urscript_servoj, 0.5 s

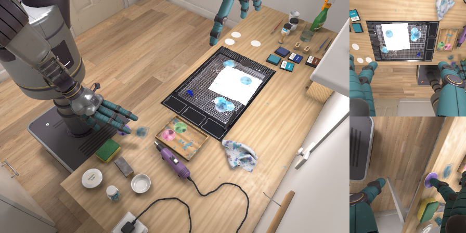R joints -3 77 -2 134 11 -56 -30, 464 -25 -14, 41 15 -90, 84 31 44, 152, tips 0 -91 232, 37 164 206, 0 89 234, -37 164 207. L joints 7 39 -19 73 -7 62 72, 753 499 399, 0 0 -100, 0 -100 0, 202, tips 0 119 232, 37 -164 207, 0 -117 234, -37 -164 207. Torso joints 221. Camera 1124 -327 976, -36 46 -81, 78 63 0
servoj([-0.0487, 1.3411, -0.0269, 2.3372, 0.1916, -0.9699, -0.5219]) # right
rq_move(63) # right
set_thumb([0.000, -0.091, 0.232]) # right
set_index([0.037, 0.164, 0.206]) # right
set_middle([0.000, 0.089, 0.234]) # right
set_ring([-0.037, 0.164, 0.207]) # right
servoj([0.1178, 0.6833, -0.3372, 1.2763, -0.1284, 1.0832, 1.2531]) # left
rq_move(0) # left
set_thumb([0.000, 0.119, 0.232]) # left
set_index([0.037, -0.164, 0.207]) # left
set_middle([0.000, -0.117, 0.234]) # left
set_ring([-0.037, -0.164, 0.207]) # left
set_torso([0.221])

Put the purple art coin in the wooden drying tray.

servoj([-0.0586, 1.3101, -0.0240, 2.3665, 0.2080, -0.9610, -0.5230]) # right
rq_move(66) # right
set_middle([0.000, 0.086, 0.235]) # right
servoj([0.1175, 0.6823, -0.3375, 1.2778, -0.1288, 1.0819, 1.2535]) # left
set_thumb([0.000, 0.120, 0.232]) # left
